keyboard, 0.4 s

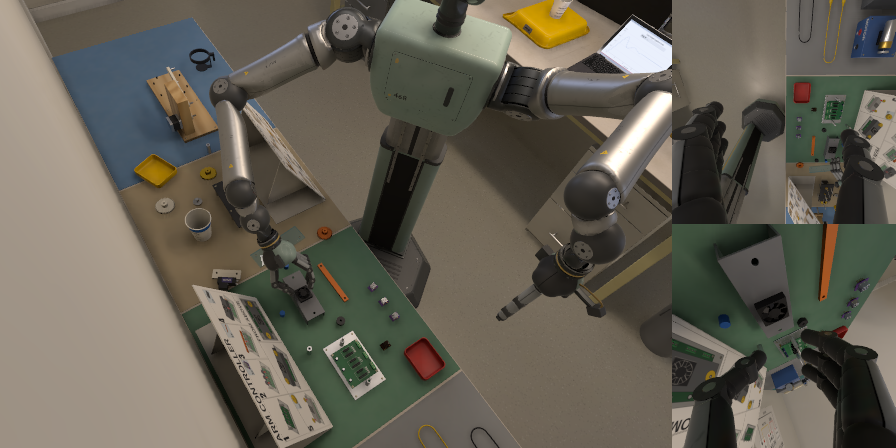R -5 1186 544, 51 74 -43, 85 -35 41, 39, tips 0 -29 145, 23 27 146, 0 27 146, -23 27 147. L 464 833 370, 0 100 0, -88 0 -48, 126, tips 0 76 145, 23 -74 147, 0 -74 147, -23 -74 147. Base. Camera 2160, 7 84 53, 100 -8 0

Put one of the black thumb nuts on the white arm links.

R> d86 f24 s43 i8 q17 j22 x1 L> d1 s1
